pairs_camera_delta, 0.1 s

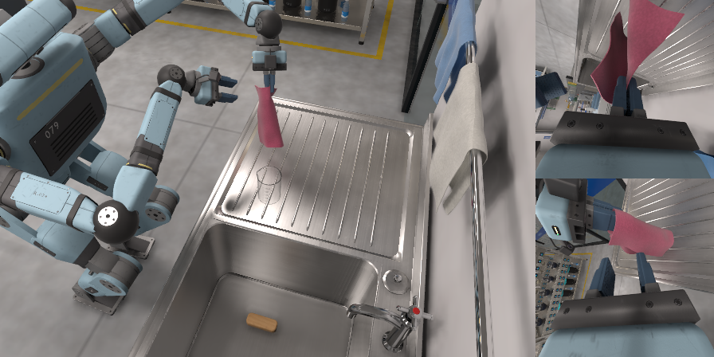R -105 -252 1122, 86 6 51, 4 98 -20, 36. L 5 -267 1146, 1 95 32, 100 -4 8, 2. Camera 1831, 0 -65 -76

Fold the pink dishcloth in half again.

R: position x=-3 y=+9 z=-3 rotation rx=-3.8 ry=-0.1 rz=-2.9 | L: position x=+0 y=-6 z=-4 rotation rx=+0.3 ry=+9.4 rz=-7.0 grip=-2
